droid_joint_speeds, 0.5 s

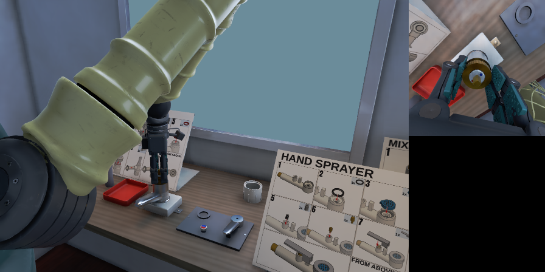R joints 142 30 23 126 -63 -43 -50, 590 -207 122, 0 0 -100, -96 -28 0, 45. Torso joints 629. Base. Camera -213 -502 556, 93 17 -34, 18 -98 1

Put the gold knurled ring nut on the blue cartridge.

[0.12, -0.32, -0.25, 0.00, 0.39, 0.29, 1.43, 0.65, 0.000, 0.000, 0.000, 0.000]
